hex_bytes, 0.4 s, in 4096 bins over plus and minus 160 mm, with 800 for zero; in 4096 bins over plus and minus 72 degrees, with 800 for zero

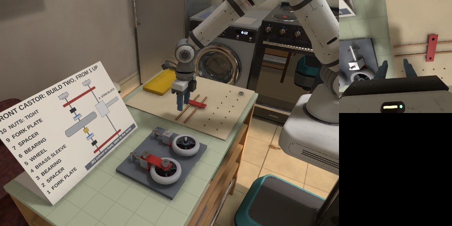R 52 556 818, -1 100 0, 51 1 86, 44. Camera 1453, 0 59 81, 100 1 0

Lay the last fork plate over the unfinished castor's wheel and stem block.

854C418B8800800800991
